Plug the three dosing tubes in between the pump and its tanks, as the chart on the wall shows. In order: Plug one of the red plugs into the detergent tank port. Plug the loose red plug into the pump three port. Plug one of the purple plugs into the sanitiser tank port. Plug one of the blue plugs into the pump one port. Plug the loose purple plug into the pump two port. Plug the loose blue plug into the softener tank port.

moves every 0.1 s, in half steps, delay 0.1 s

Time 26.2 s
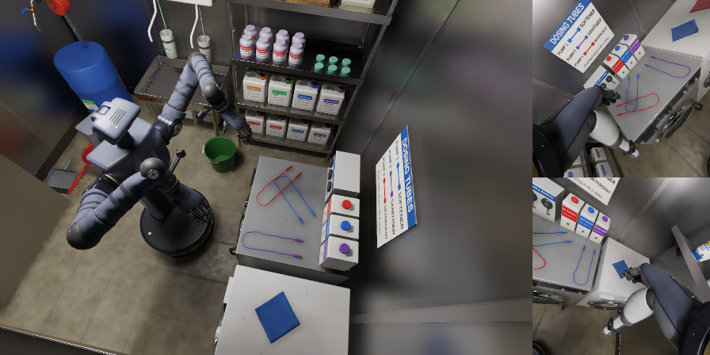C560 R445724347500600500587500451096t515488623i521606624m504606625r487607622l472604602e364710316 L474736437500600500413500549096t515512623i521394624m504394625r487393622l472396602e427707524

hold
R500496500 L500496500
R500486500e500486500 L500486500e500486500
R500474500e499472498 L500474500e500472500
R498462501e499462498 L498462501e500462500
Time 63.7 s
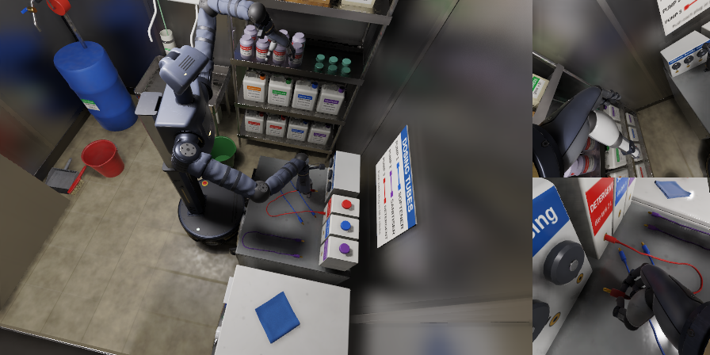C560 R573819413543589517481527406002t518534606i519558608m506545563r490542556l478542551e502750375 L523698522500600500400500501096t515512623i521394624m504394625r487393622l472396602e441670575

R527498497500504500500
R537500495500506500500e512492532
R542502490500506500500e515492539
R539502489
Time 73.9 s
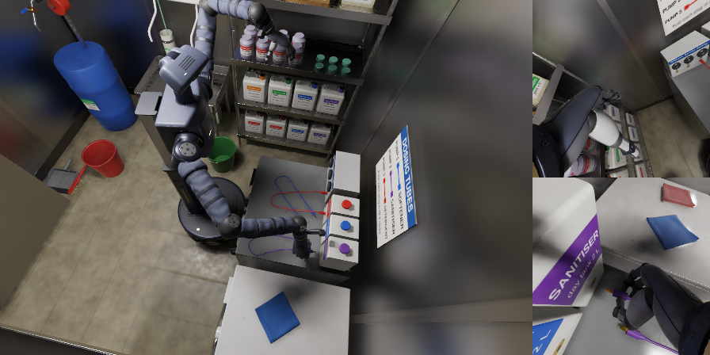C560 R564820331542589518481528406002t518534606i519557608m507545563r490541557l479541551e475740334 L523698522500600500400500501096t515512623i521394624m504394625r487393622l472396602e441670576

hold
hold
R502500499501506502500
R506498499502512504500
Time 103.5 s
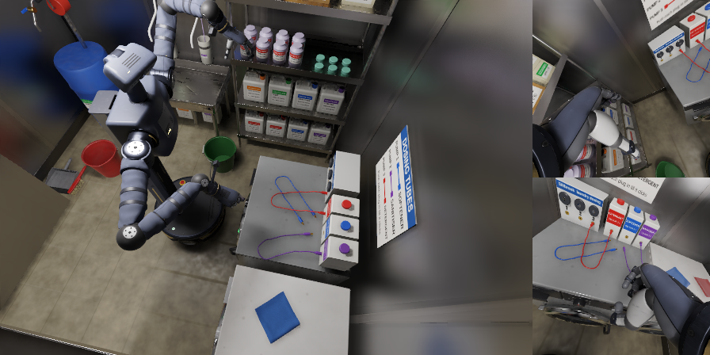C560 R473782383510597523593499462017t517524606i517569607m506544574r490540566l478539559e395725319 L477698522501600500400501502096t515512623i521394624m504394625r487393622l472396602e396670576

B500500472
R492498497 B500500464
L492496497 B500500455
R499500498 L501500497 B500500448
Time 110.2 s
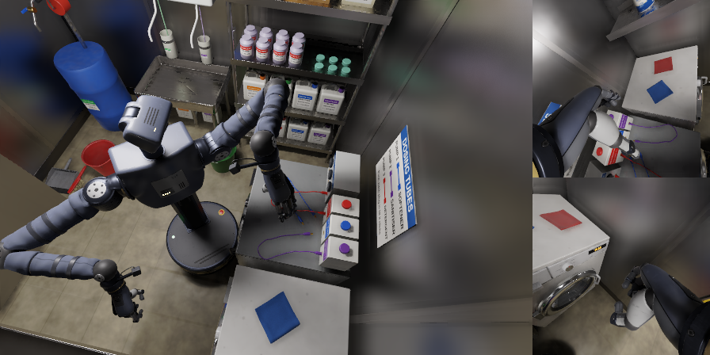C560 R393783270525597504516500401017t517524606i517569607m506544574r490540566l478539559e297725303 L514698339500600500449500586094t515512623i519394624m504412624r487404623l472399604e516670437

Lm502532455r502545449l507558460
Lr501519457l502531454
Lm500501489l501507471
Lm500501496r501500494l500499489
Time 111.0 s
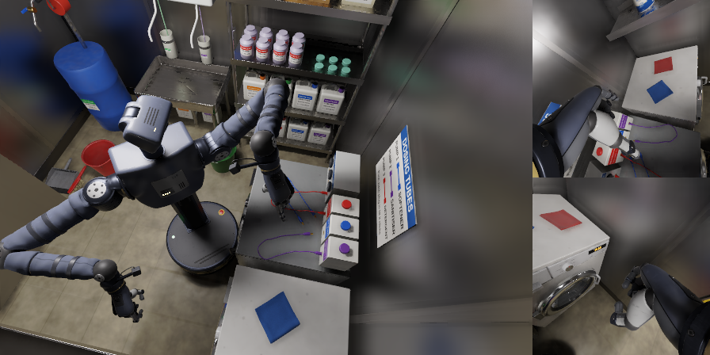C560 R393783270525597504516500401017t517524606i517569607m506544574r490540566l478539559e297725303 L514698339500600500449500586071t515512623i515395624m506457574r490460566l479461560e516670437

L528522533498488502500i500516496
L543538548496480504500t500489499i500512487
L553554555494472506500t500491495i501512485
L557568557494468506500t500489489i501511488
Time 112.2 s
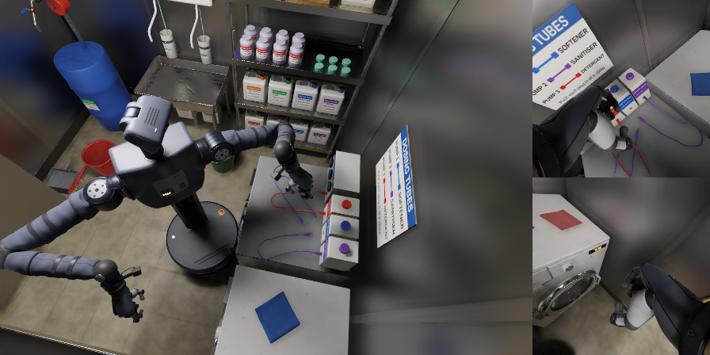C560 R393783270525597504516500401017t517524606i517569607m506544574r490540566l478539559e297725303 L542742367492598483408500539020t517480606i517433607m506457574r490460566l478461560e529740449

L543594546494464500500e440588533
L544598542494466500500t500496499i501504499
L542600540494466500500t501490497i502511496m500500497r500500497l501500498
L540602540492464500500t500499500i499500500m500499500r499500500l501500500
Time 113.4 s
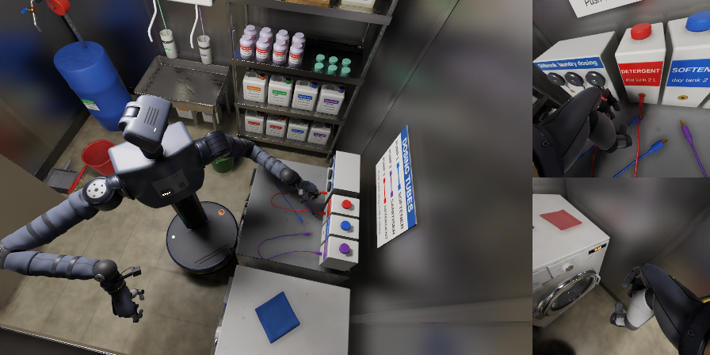C560 R393783270525597504516500401017t517524606i517569607m506544574r490540566l478539559e297725303 L567807390513593465407499464016t517475606i517431607m506456574r490460566l479461560e487786456

L519576513496482496500e475522481
L512556505498488496500e485514487
L508538498500492498500
L505524490
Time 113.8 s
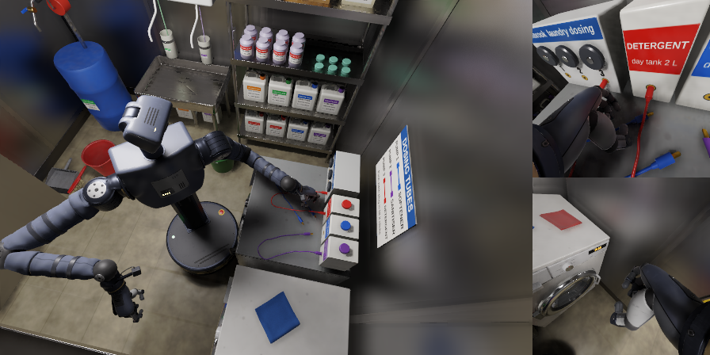C560 R393783270525597504516500401017t517524606i517569607m506544574r490540566l478539559e297725303 L571822392519592464412500453016t517475606i517431607m506456574r490460566l479461560e481792452

L505516486
L505508484
L507504480
L507500480
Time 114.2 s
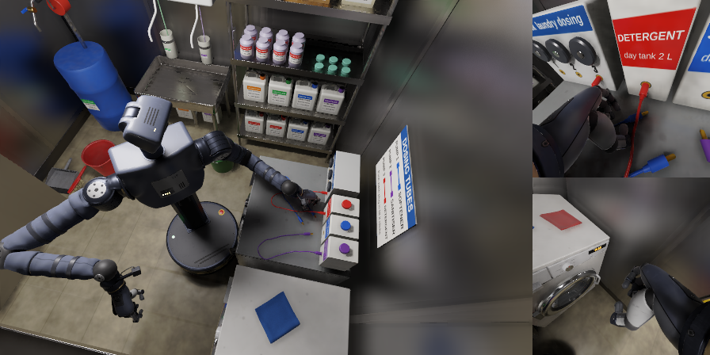C560 R393783270525597504516500401017t517524606i517569607m506544574r490540566l478539559e297725303 L572825389519591464412500452016t517475606i517431607m506456574r490460566l479461560e481793449

L507496484
L505496490
L502496494
hold
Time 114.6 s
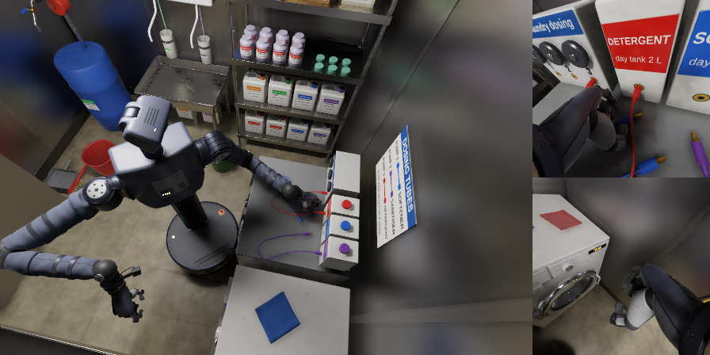C560 R393783270525597504516500401017t517524606i517569607m506544574r490540566l478539559e297725303 L574825386519592465412500452016t517475606i517431607m506456574r490460566l479461560e483794446

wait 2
L502502498
L502506496
L502508494
L504510494498498500500
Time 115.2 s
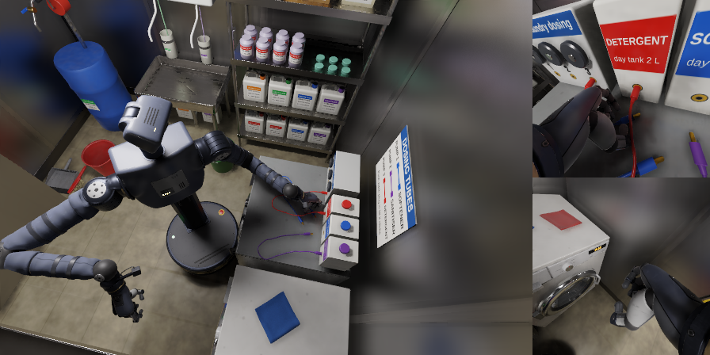C560 R393783270525597504516500401017t517524606i517569607m506544574r490540566l478539559e297725303 L574825385519591465412500452016t517475606i517431607m506456574r490460566l479461560e484794445

L504510496
L502510496
L500508496
L500508498
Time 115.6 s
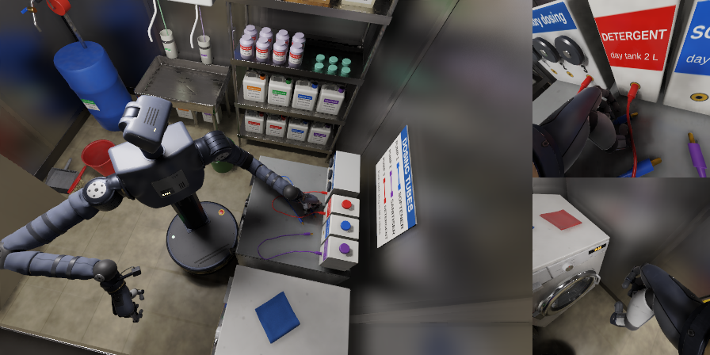C560 R393783270525597504516500401017t517524606i517569607m506544574r490540566l478539559e297725303 L574827384520591464413499451016t517475606i517431607m506456574r490460566l479461560e484795444

L500510498
L502510498
L502510500
L500510500
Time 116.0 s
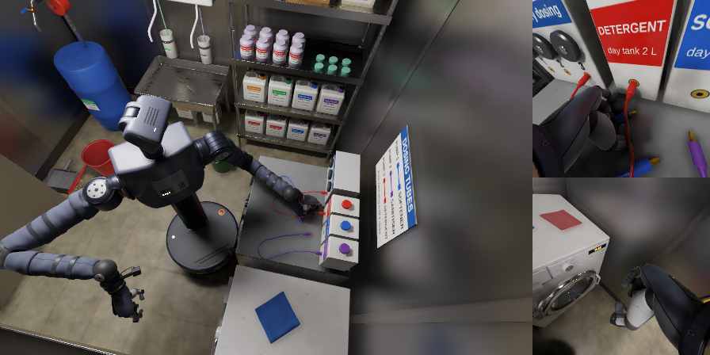C560 R393783270525597504516500401017t517524606i517569607m506544574r490540566l478539559e297725303 L575829384520591464413500451016t517475606i517431607m506456574r490460566l479461560e483795443

L500508500
hold
L500500500
hold
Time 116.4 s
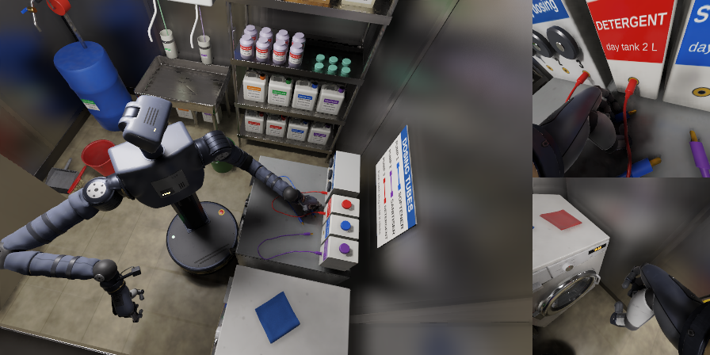C560 R393783270525597504516500401017t517524606i517569607m506544574r490540566l478539559e297725303 L575830384520591464413499451016t517475606i517431607m506456574r490460566l479461560e483795443

hold
hold
hold
hold
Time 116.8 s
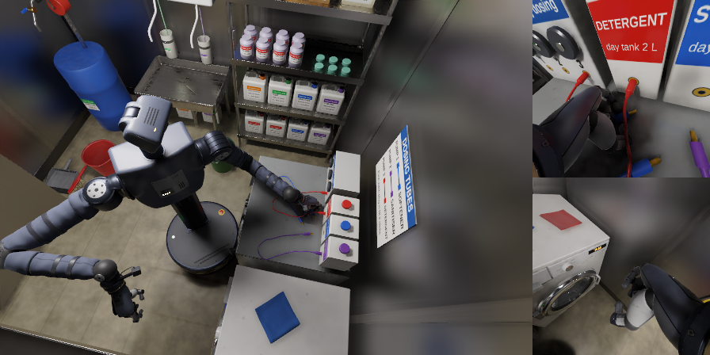C560 R393783270525597504516500401017t517524606i517569607m506544574r490540566l478539559e297725303 L575830383520591464413499451016t517475606i517431607m506456574r490460566l479461560e483795443

hold
Lt501495500i501504501
hold
Li500505500
Lt500498500i500505500
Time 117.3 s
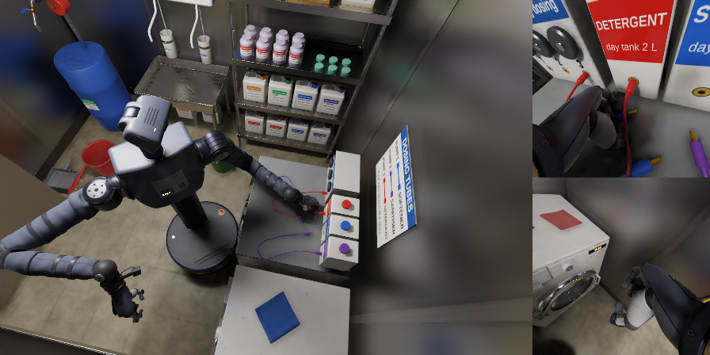C560 R393783270525597504516500401017t517524606i517569607m506544574r490540566l478539559e297725303 L575830383520591464413500451011t518471606i518435608m506456574r490460566l479461560e483795443

Li500505500
Lt500498500i501505500
L500502500t500497500i501505500
Lt500496500i501505500
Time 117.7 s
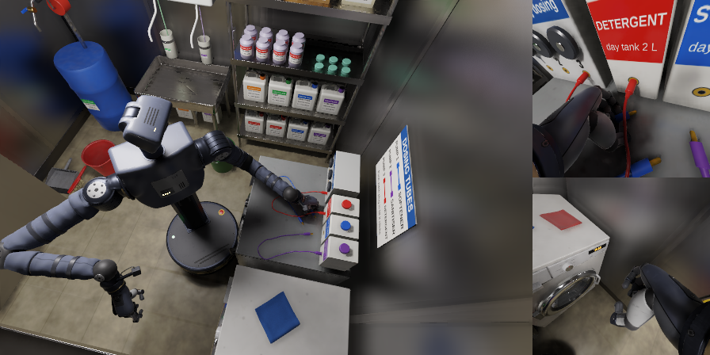C560 R393783270525597504516500401017t517524606i517569607m506544574r490540566l478539559e297725303 L575830383520591464413500451006t518469607i518440608m506456574r490460566l479461560e483795443

Lt500498499i500501499
Lt501490495i502511494m500500498r500500498l500500499
Lt502481489i504519487m500500497r500500497l500500497
Li503518489m500500497l501500497
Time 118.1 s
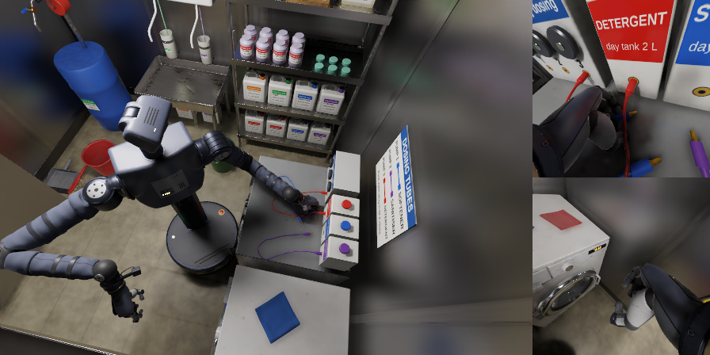C560 R393783270525597504516500401017t517524606i517569607m506544574r490540566l478539559e297725303 L575830383520591464413500451002t518467606i519443608m506456573r490460565l479461559e483795443

Lt501486493i502514492m500500497r500500497
L500498504t501489495i502511494m500500497r500500497l501499497
L497492512m500500497
L493486522i501512494m500500497r500500497
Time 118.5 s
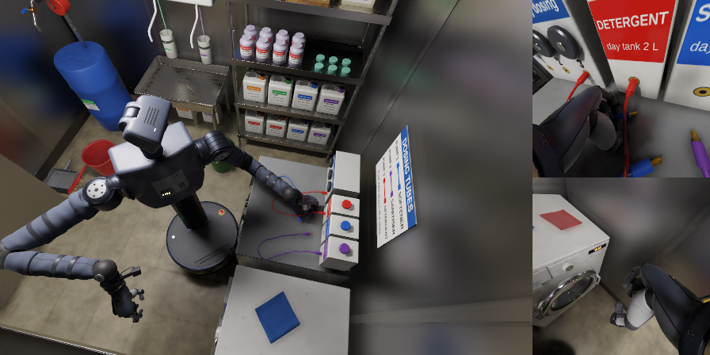C560 R393783270525597504516500401017t517524606i517569607m506544574r490540566l478539559e297725303 L574830384520591464413500451002t517466606i520443608m506456569r490460561l479460555e483795443

L490482531m500500497r500500497l500500498
L488476533
L487466523500498500500t502488494m500500497r500499497l500500498
L485458517500494502500
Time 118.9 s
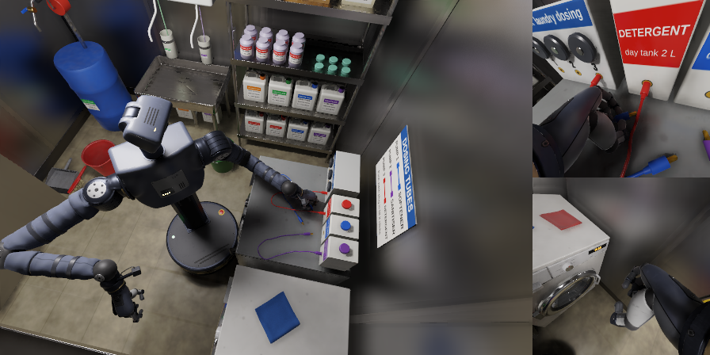C560 R393783270525597504516500401017t517524606i517569607m506544574r490540566l478539559e297725303 L572825390520591464413500451002t517466606i518443608m506456566r491460558l479460553e480794448

L479448525498486504500e499494512
L476440543496480508500i503513493m500499498r499499499l500499499
L480442573495474510500t502485492i503515491
L485454597493466512500t502483491i504517489r499499499
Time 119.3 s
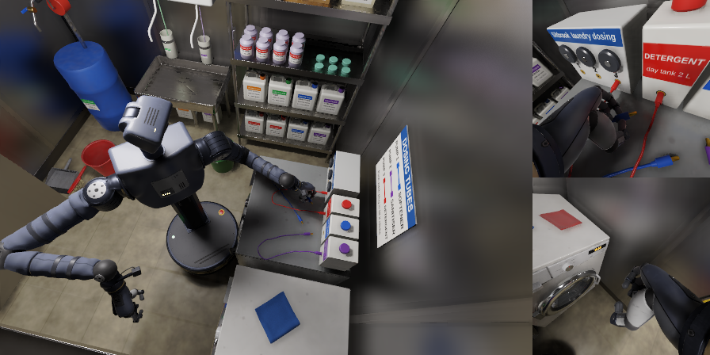C560 R393783270525597504516500401017t517524606i517569607m506544574r490540566l478539559e297725303 L568813398520591464419495441002t517466606i518443608m506456563r490459557l479459552e479793451

L494470608491462515500t503480489i505519487r500498499l500499499
L504484612491458515500t503478487i505521485e493494512
L512498612491456515500t504476485i506523483e499494510
L520512609491456513500t504476484e504498502
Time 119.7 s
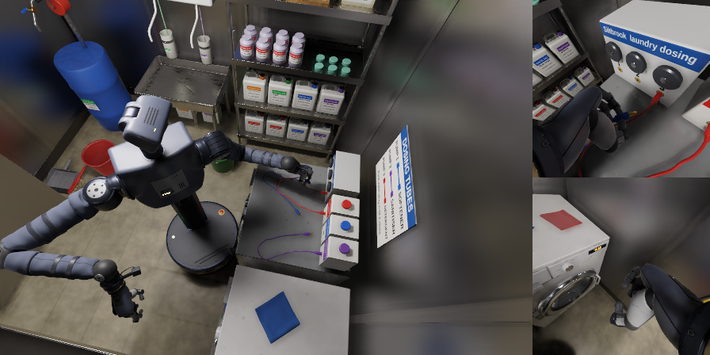C560 R393783270525597504516500401017t517524606i517569607m506544574r490540566l478539559e297725303 L567808422522591464442483421002t517466606i518443608m506455563r490457556l478458551e475792454

L530528607490456509500e508502496
L537536594494458504500e516500493
L542538568496466504500
L542536542498474502500
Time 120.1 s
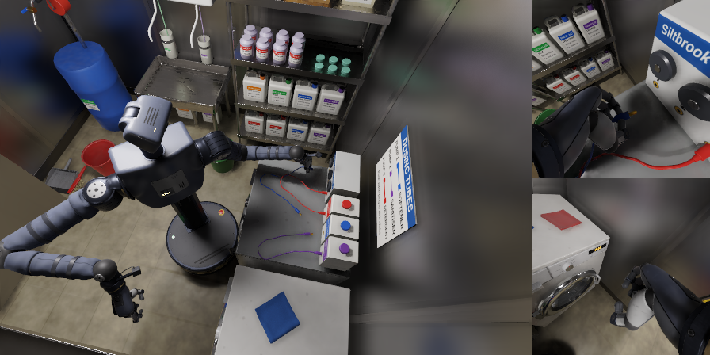C560 R393783270525597504516500401017t517524606i517569607m506544574r490540566l478539559e297725303 L574814444528590466470474408001t517466606i518443608m506455563r490457556l478458550e477792454

L535528518500484500500
L524518503500492500500
L512506499500496500500t503477485i505523483
L502500500t502481489i504519487m500499499
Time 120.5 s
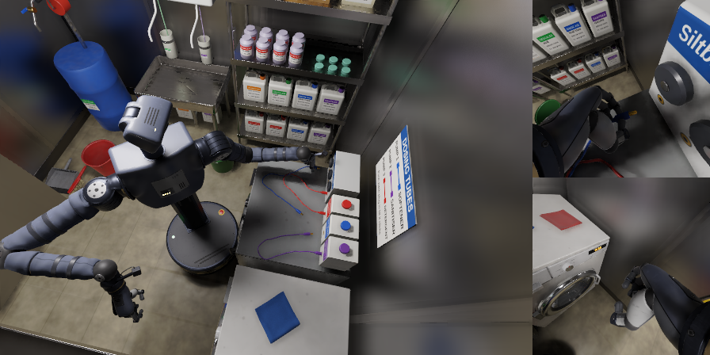C560 R393783270525597504516500401017t517524606i517569607m506544574r490540566l478539559e297725303 L581819448530589467481472406001t518465606i518443608m506455563r490457556l478458550e483792450

Lt502485492i504516490m500499498r500499499l500499499
Lt501489494i502512493
Lm500501500
Lm500500501l500500501
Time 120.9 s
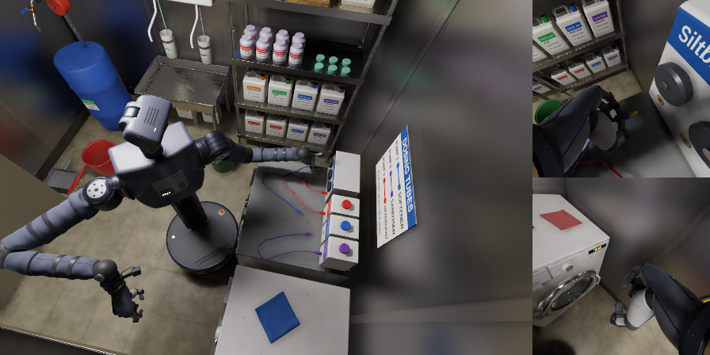C560 R393783270525597504516500401017t517524606i517569607m506544574r490540566l478539559e297725303 L581819448531590468481472406002t517466606i520443609m506454561r490456555l478457550e484792450

hold
Lm500500501r500501501
hold
hold
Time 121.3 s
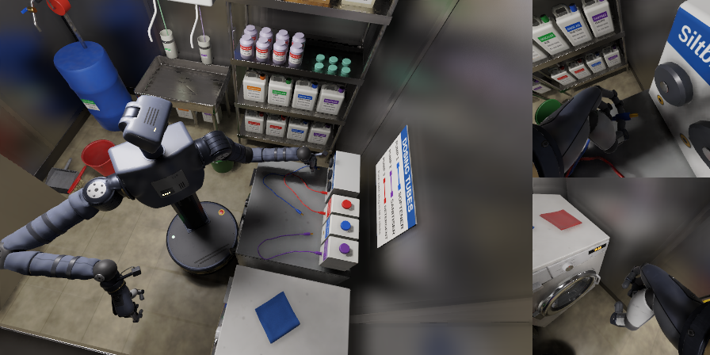C560 R393783270525597504516500401017t517524606i517569607m506544574r490540566l478539559e297725303 L581819448531590468481472406002t516466606i523443609m506455562r490457556l478457551e484792450

Lt503489494l501501500
hold
hold
hold
hold
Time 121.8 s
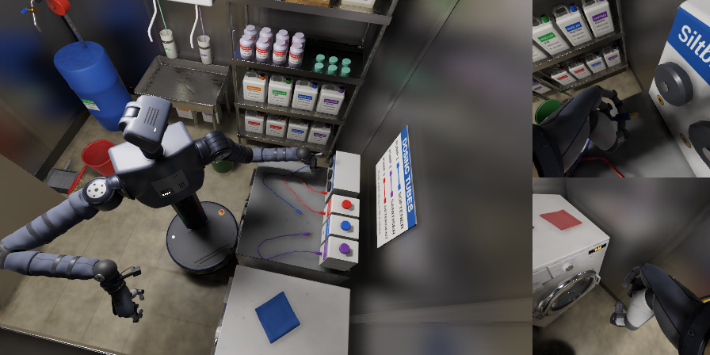C560 R393783270525597504516500401017t517524606i517569607m506544574r490540566l478539559e297725303 L581819448531590468481472406002t517466606i523443609m506455562r490457556l478458551e484792450

hold
Lt504488494i499513492
hold
hold
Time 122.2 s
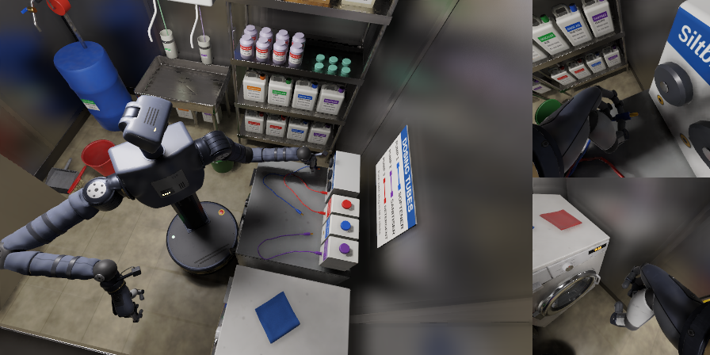C560 R393783270525597504516500401017t517524606i517569607m506544574r490540566l478539559e297725303 L581819448531590468481472406002t517466606i521443609m506455562r490457556l478458551e484792450

Li503512493
hold
hold
hold
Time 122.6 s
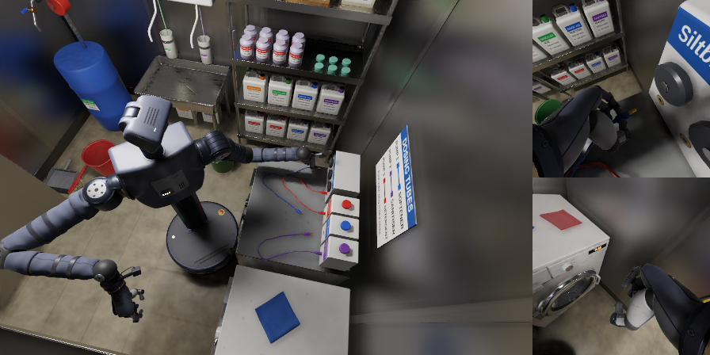C560 R393783270525597504516500401017t517524606i517569607m506544574r490540566l478539559e297725303 L581819448531590468481472406002t520466606i518443609m506455562r490457556l478458551e484792450

hold
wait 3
L506500500500502500500
L512502499500506498500t500488494
L516502499500506498500
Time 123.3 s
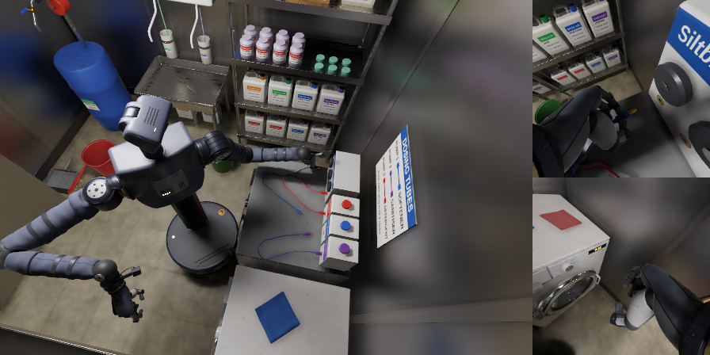C560 R393783270525597504516500401017t517524606i517569607m506544574r490540566l478539559e297725303 L581819448530590468481472406002t520466606i518443609m506455562r490457556l478458551e484791450

L514500501500504498500
L508500500
L504500500
hold
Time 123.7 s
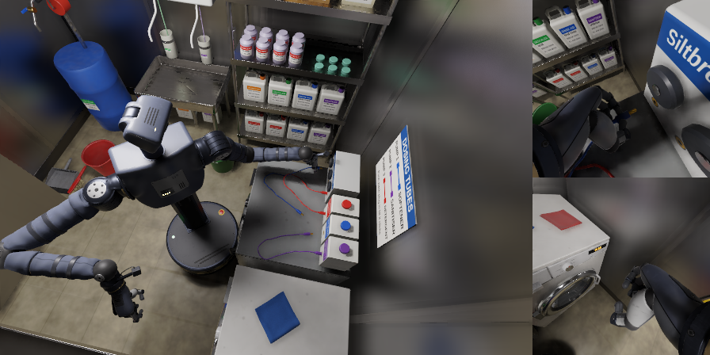C560 R393783270525597504516500401017t517524606i517569607m506544574r490540566l478539559e297725303 L584820448530589466477473407002t519466606i518443609m506455562r490457556l478458551e485791450

hold
hold
hold
L508500498500502500500
L518500495500504500500
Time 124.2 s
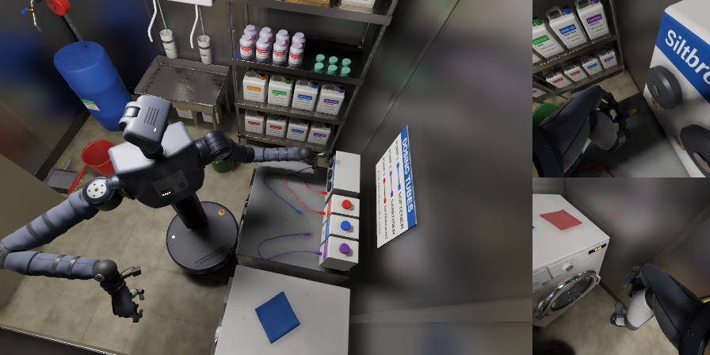C560 R393783270525597504516500401017t517524606i517569607m506544574r490540566l478539559e297725303 L584820447531589466477473407002t519466606i518443609m506455562r490457556l478458551e486791450

L526502495500506500500
L530502494500506500500
L530502496t499488494
L524502497
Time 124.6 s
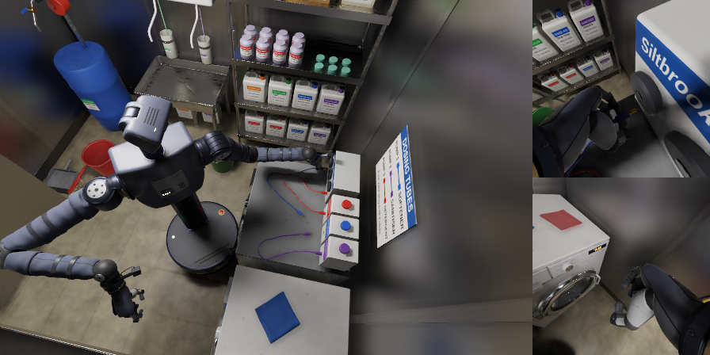C560 R393783270525597504516500401017t517524606i517569607m506544574r490540566l478539559e297725303 L590820446529589465473473408002t519466606i518443609m506455562r490457556l478458551e490789449

L518498497
L514498495
L510498497
L508500498
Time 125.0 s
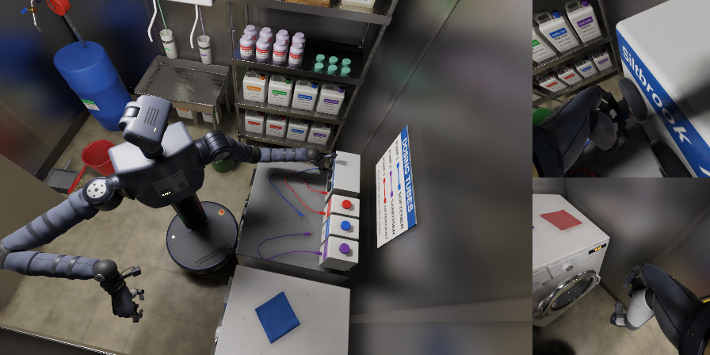C560 R393783270525597504516500401017t517524606i517569607m506544574r490540566l478539559e297725303 L594820445529589465473473408002t517466606i518443609m506455562r490457556l478458551e494788448

Lt502488494i503514491
L506498498t503485492i504516489
Lt503483491i504518487
Lt503481489i505520485
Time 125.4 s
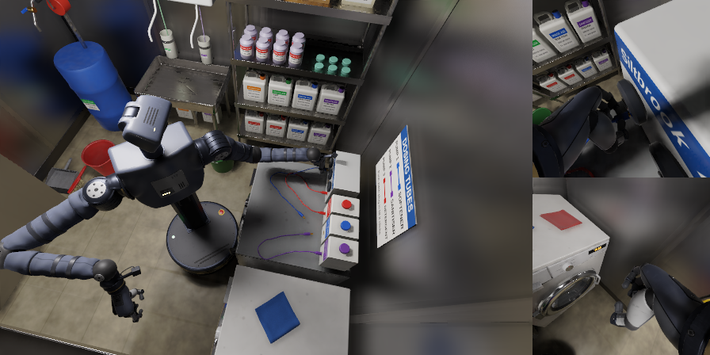C560 R393783270525597504516500401017t517524606i517569607m506544574r490540566l478539559e297725303 L594820446529589465474473407002t517466606i518443608m506455562r490457556l478458551e495788448

L504500498t504479487i505522484
L498500498t504477485i505523482
L484498503
L468498506t504477486i505523483e473506517
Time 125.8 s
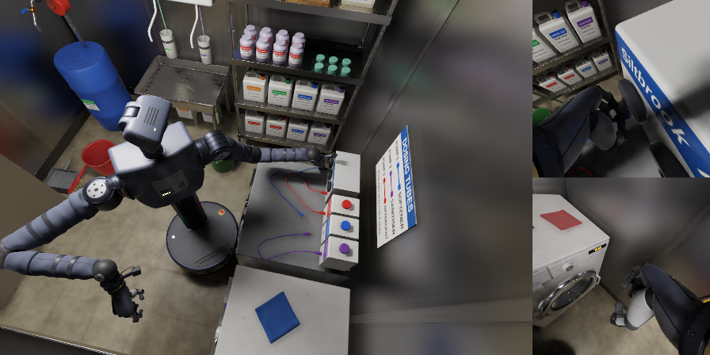C560 R393783270525597504516500401017t517524606i517569607m506544574r490540566l478539559e297725303 L594820446530589465473473408001t517465605i519443608m506455562r490457556l478458551e494788448

L456498508t503482490i504519487m500500499r499499499
L452498509t502486493i503516490m500499498r499499498l500499499
L460498508t502490495i503513492m500499499
L472500505r500500499
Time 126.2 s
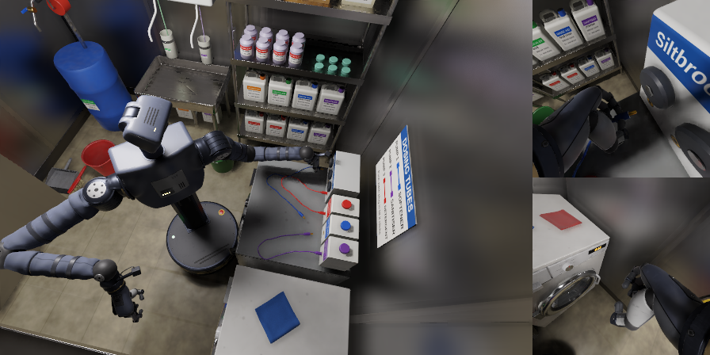C560 R393783270525597504516500401017t517524606i517569607m506544574r490540566l478539559e297725303 L585820447530589465473473408002t517466606i518443608m506454561r490456555l478458550e487790451

L486500503i503513492m500501501r500500501l500500501
hold
hold
hold
hold
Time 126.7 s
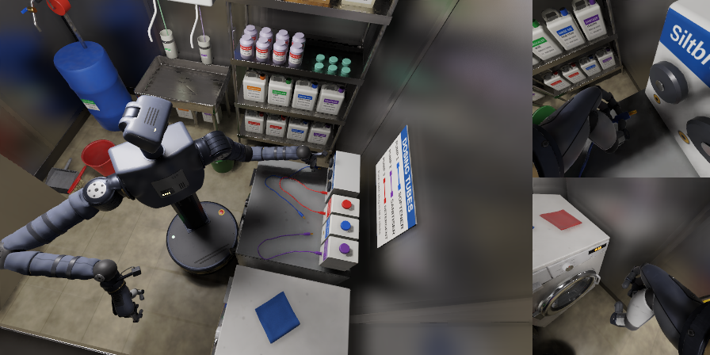C560 R393783270525597504516500401017t517524606i517569607m506544574r490540566l478539559e297725303 L582819448529589465473473408002t518466606i518443608m506455562r490456555l477458551e483791452

L512502497500496502500
L524504497500492502500
L536504496500488502500
L540504494500488504500
